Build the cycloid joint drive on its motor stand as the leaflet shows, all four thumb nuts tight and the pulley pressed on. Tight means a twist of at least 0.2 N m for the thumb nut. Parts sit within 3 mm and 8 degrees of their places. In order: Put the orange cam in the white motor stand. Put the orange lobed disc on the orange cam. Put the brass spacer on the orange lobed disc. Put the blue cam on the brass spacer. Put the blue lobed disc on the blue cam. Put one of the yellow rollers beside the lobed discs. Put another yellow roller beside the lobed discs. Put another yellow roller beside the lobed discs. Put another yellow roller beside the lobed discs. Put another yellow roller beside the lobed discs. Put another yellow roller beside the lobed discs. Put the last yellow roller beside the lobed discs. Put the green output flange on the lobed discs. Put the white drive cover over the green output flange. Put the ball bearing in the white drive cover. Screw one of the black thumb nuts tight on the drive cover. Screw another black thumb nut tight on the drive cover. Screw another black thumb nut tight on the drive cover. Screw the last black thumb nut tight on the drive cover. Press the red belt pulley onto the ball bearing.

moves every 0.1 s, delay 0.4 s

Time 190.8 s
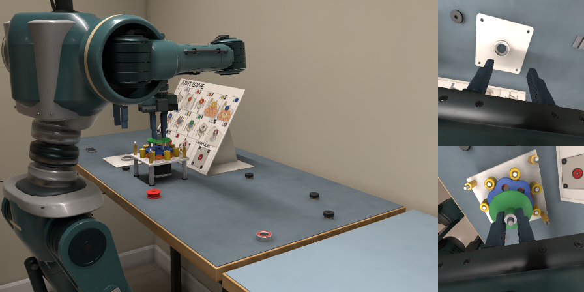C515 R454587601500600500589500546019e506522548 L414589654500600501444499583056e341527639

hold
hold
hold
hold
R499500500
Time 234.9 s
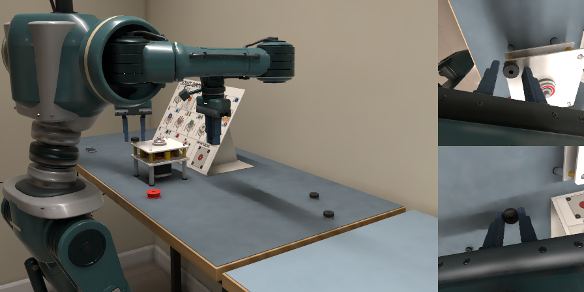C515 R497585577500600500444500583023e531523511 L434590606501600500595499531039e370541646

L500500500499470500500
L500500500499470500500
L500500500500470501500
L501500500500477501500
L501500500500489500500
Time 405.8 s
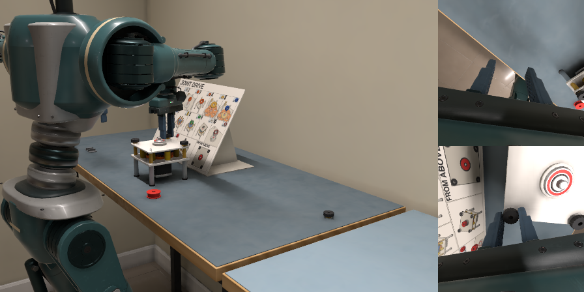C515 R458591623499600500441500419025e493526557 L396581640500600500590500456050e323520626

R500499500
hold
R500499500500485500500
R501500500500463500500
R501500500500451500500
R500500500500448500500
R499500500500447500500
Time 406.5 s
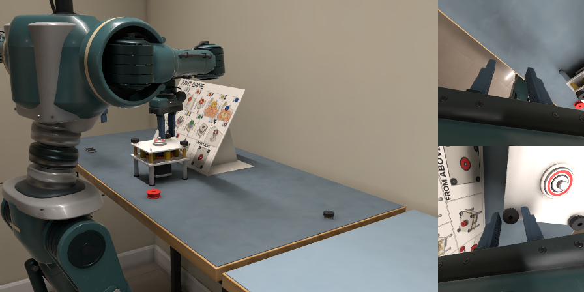C515 R458591623499600500444500417035e493526557 L397581640500600500590500456050e323520626

R499500500500448500500
R500500500501448500500
R500500500501448500500
R500500500500448500500
R500500500500448500500
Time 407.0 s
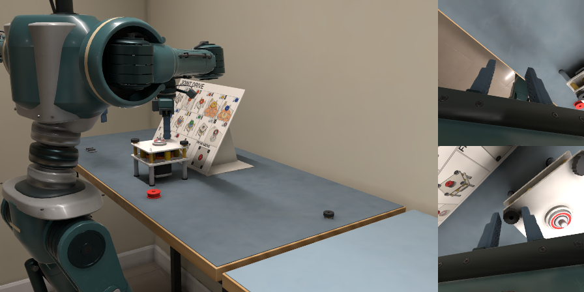C515 R457591623499600500532500405035e493526557 L397581640500600500590500456050e323520626

R500500500500448500500
R500500500500448500500
R500500500500448500500
R500500500500448500500
R500500500500448500500
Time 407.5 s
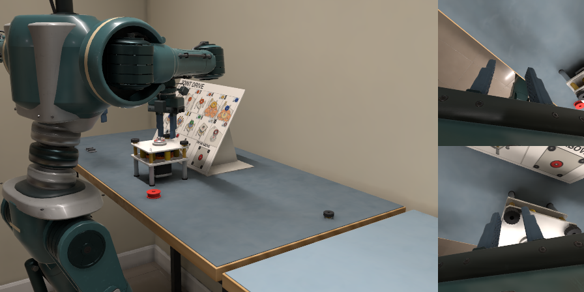C515 R457591622500600500597500475035e493526557 L396581640500600500590500456050e323520626

R500500500500448500500
R500500500500448500500
R500500500500448500500
R500500500500448500500
R500500500500448500500
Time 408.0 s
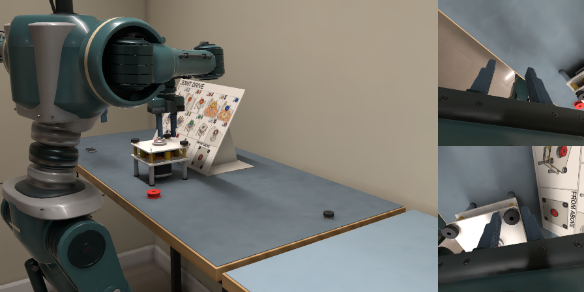C515 R458591622500600499574500567035e493526557 L397581640500600500590500456050e323520626

R501500500500448500500
R501501500500448500500
R500501500500463500500
R500500500500485500500
hold
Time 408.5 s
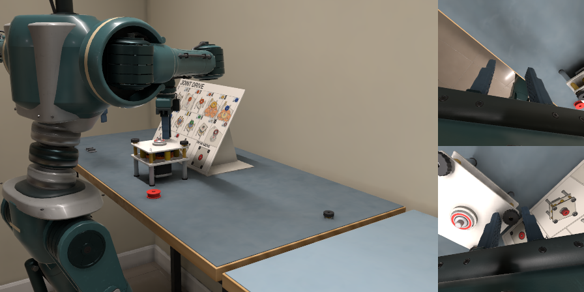C515 R458591622501600500484500599035e493526557 L396581640500600500590500456050e323520626

hold
R500500500500500500497
hold
R501500500500500500497
R501501500500500500497
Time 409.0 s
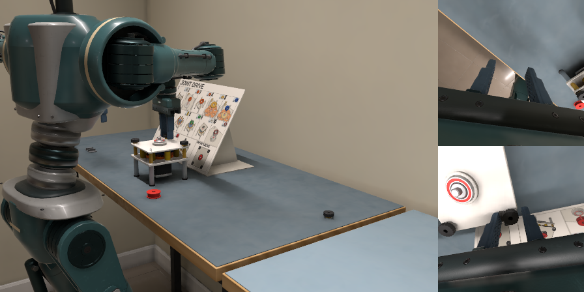C515 R458591622501600500444500583035e493526557 L397581640500600500590500456050e323520626

R500501500500500500497
R500500500500500500497
R500500500500500500497
R500500500500500500497
hold
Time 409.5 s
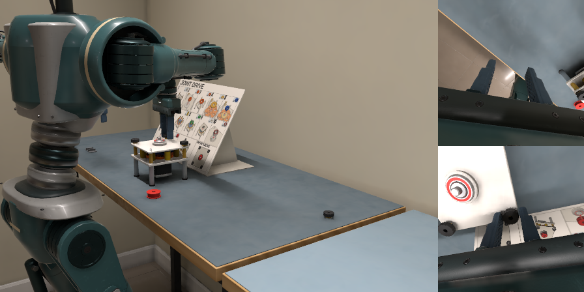C515 R458591622501600500444500583027e493526557 L397581640500600500590500456050e323520626

R500500500500500500497
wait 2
R500500500500505500500
R500500500500518500500
R500500500500530500500
R500500500500535500500
R500500500500536500500
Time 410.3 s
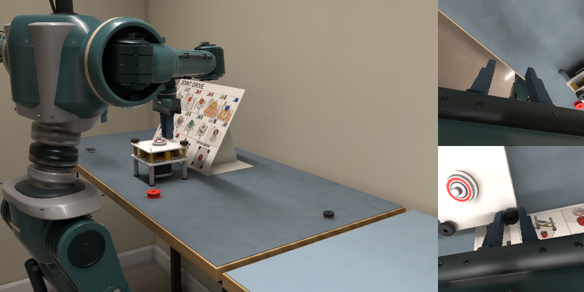C515 R458591622501600500446500584025e493526557 L397581640500600500590500456050e323520626

R500501501500536500500
R500501501500536500500
R500501501500535500500
R500501501500535500500
R500501501501536500500
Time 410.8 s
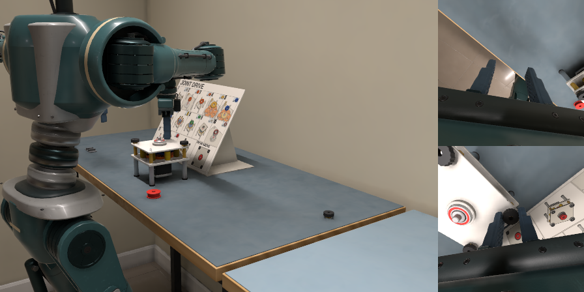C515 R458591622501600500507500600025e493526557 L397581640500600500590500456050e323520626

R500500501501536500500
R500500501500536500500
R500500501500536500500
R500500501500535500500
R500500501500535500500
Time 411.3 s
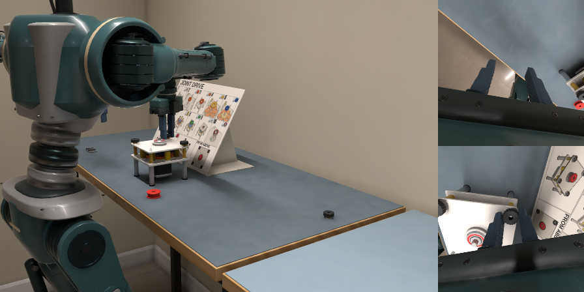C515 R458591622500600500568500573025e493526557 L397581640500600500590500456050e323520626

R500501501501536500500
R500501502501536500500
R500501501500536500500
R500500501500535500500
R500500501500536500500
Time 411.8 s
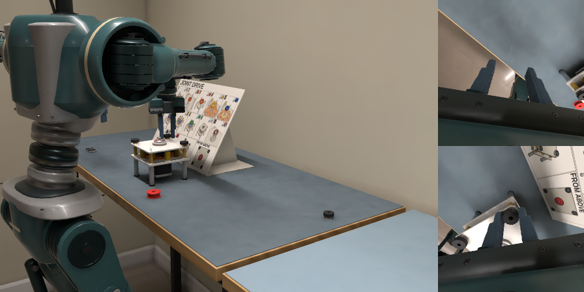C515 R458591622500600500599500514025e493526557 L396581640500600500590500456050e323520626

R500500501500536500500
R501501501500535500500
R501501501500535500500
R501501501500536500500
R501500501500536499500
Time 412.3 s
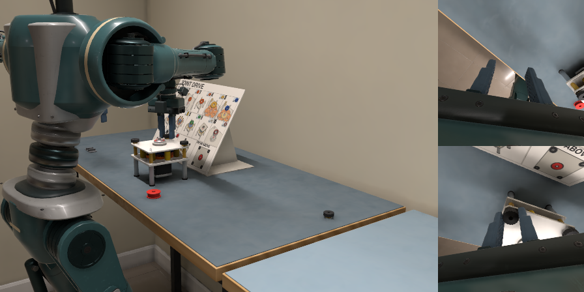C515 R458591622500600499586500448025e493526557 L396581640500600500590500456050e323520626

R501500501500536499500
R501500501500536500500
R500501501501536500500
R500501501501533500497
R499501501500523500497
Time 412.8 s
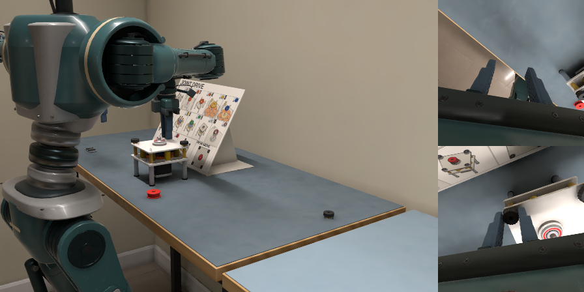C515 R458591623500600500534500406025e493526557 L396581640500600500590500456050e323520626

R500500500500494500500
hold
hold
hold
hold
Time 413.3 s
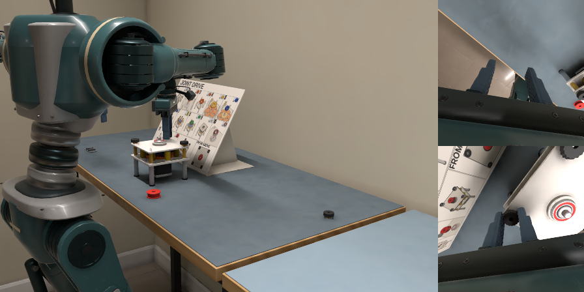C515 R458591623500600500496500400024e493526557 L396581640500600500590500456050e323520626

R500500501500499500490
R500500501500499500490
R500500500500500500490
hold
hold
R500500500500502500500
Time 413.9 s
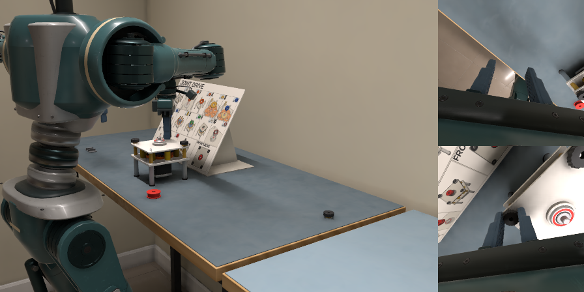C515 R458591623500600500501500400023e493526557 L397581640500600500590500456050e323520626

R500501500500504500500
R500501500500505500500
R500501500500505500500
R500501500500505500500
R500501500500505500500
R500501500500505500500
R500501500500505500500
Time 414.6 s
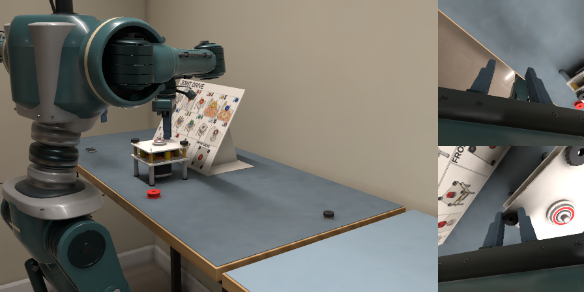C515 R458591623500600500496500400023e493526557 L396581640500600500590500456050e323520626

R500501500500505500500
R500501500500505500500
R500501500500504500500
R500501500500503500500
R500500501500502500500
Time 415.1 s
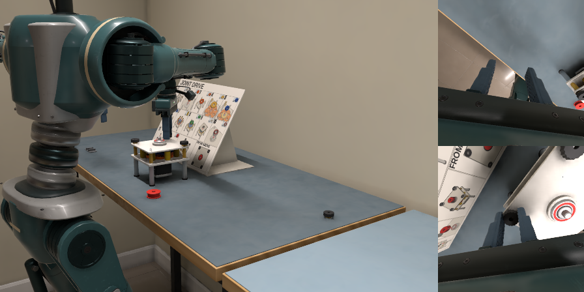C515 R458591623500600500488500401023e493526557 L396581640500600500590500456050e323520626

R500500501500502500500
R500500501500502500500
R500500500500502500500
R500500500500503500500
hold
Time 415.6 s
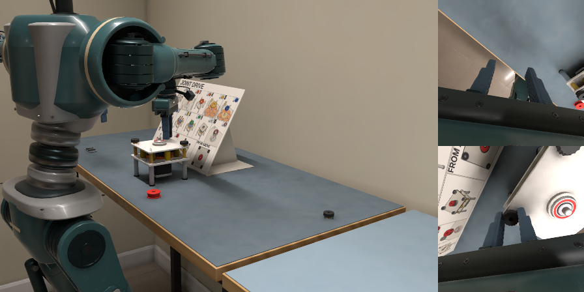C515 R458591623500600500483500401023e493526557 L397581640500600500590500456050e323520626

R500500501500502500500
R500500501500502500500
R500500501500502500500
R500500500500503500500
hold
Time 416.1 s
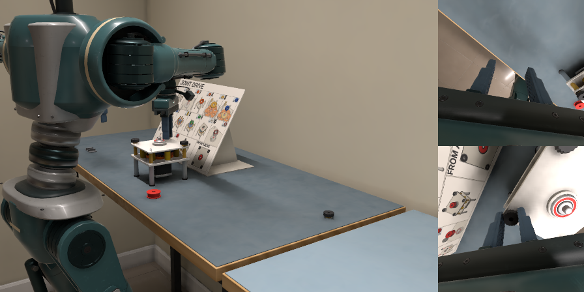C515 R458591623500600500480500402023e493526557 L397581640500600500590500456050e323520626

R500500501500502500500
R500500501500502500500
R500500501500503500500
hold
R500500501500502500500
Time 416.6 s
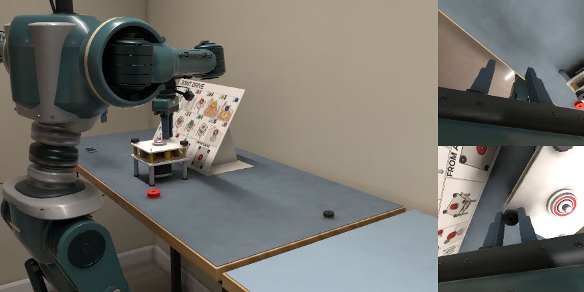C515 R458591623500600500477500403023e493526557 L397581640500600500590500456050e323520626

R500500501500502500500
R500500501500503500500
hold
R500500501500502500500
R500500501501503500500
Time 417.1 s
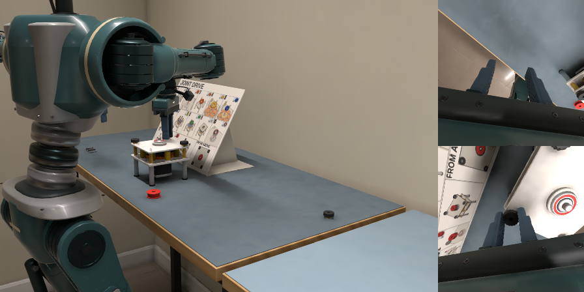C515 R458591623500600500475500403023e493526557 L397581640500600500590500456050e323520626

hold
R500500501500504500500
R500500501500505500500
R500500501501504500500
R500500501501503500500
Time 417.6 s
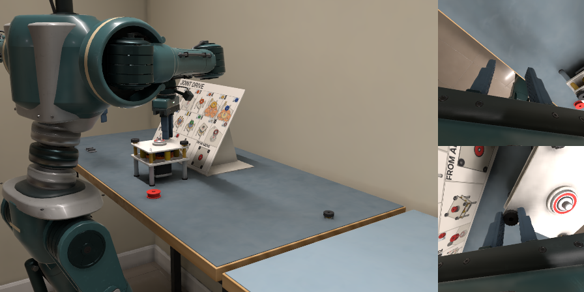C515 R458591623500600500471500404023e493526557 L397581640500600500590500456050e323520626

R500500501500503500500
hold
R500500501501503500500
hold
R500501501500503500500
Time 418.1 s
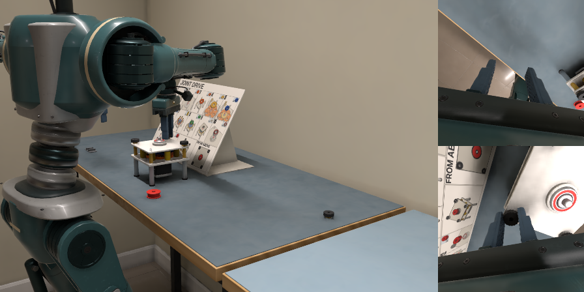C515 R458591623500600500467500406023e493526557 L397581640500600500590500456050e323520626

hold
R500501501500503500500
hold
R500501501500503500500
hold
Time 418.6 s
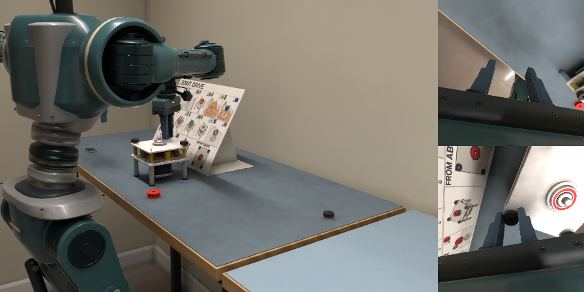C515 R458591623500600500464500407023e493526557 L397581640500600500590500456050e323520626

R500501501501503500500
hold
R500501501500503500500
hold
R500501501500503500500
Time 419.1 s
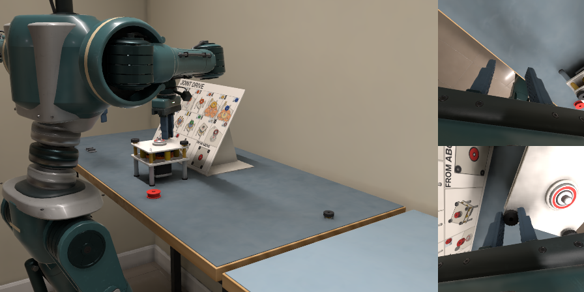C515 R458591623500600500461500408023e493526557 L396581640500600500590500456050e323520626

hold
R500501501501503500500
hold
R500501501500503500500
R500501501500503500500
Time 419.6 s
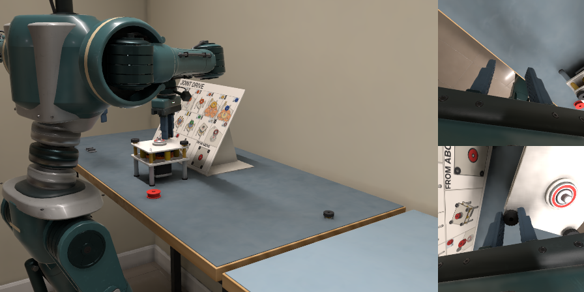C515 R458591623500600500459500409023e493526557 L397581640500600500590500456050e323520626

R500501501500503500500
hold
R500500500500499500500
R500500500500499500500
hold
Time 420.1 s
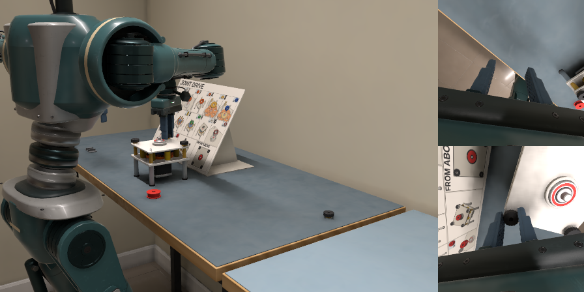C515 R458592623500600500456500410023e493526557 L396581640500600500590500456050e323520626

hold
hold
R500500501500500500519
hold
R500500500
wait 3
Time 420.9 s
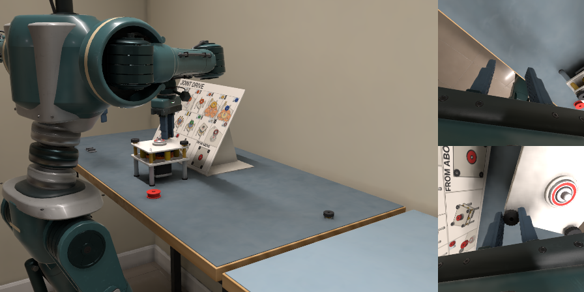C515 R458591623500600500456500410034e493526557 L397581640500600500590500456050e323520626

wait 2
R500492500
R500484500500499500500
R502483498500495500500
R505486494500490500500
R510490487500485500500
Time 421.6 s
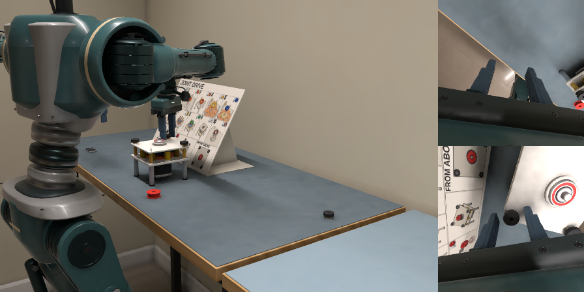C515 R458590623500600500456500410042e493525557 L397581640500600500590500456050e323520626

R515495480500482500500
R518497476500481500500
R519499476500481500500
R520500477500481500500
R519500478500481500500
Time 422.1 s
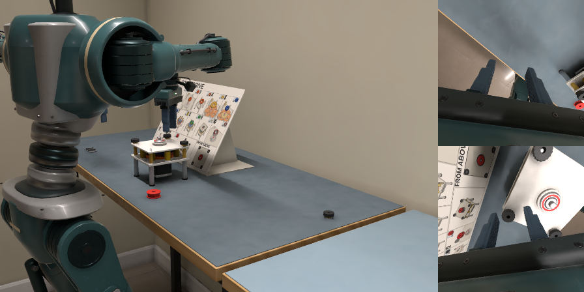C515 R462584617500600500476500403042e501521553 L396581640501600500590499456050e323520626

R520500478499481500500
R521501477499482500500
R522502477499482500500
R523502477500481500500
R524502477500481500500
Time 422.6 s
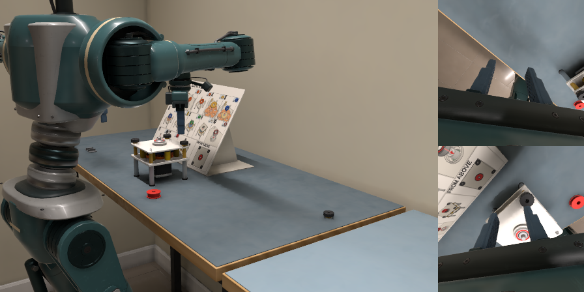C515 R473583604500600501513501401042e514520541 L396581640501600500590499456050e323520626

R525502477499481500500
R525501477499481500500
R525501476500482500500
R525502476500481500500
R525503476499481500500
